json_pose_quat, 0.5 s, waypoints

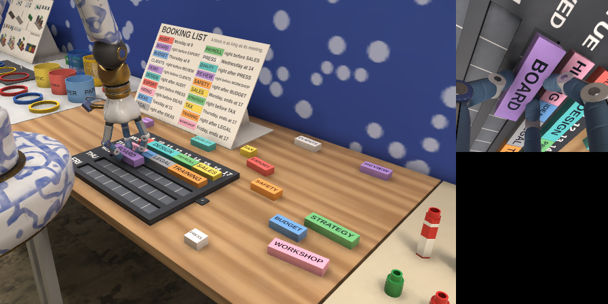R 435 120 41, 10 1 -100, 100 -1 10, 32, tips 0 -30 147, 18 11 146, -18 12 147. Base. Camera -108 -722 514, 66 61 -44, 68 -73 1
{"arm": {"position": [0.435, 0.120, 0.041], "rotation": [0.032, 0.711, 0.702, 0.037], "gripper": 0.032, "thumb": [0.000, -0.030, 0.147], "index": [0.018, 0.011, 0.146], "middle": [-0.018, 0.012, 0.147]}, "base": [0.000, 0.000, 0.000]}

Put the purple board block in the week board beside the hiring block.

{"arm": {"position": [0.435, 0.122, 0.038], "rotation": [0.031, 0.711, 0.702, 0.037], "gripper": 0.019, "thumb": [0.000, -0.019, 0.143], "index": [0.016, 0.005, 0.145], "middle": [-0.015, 0.005, 0.145]}}
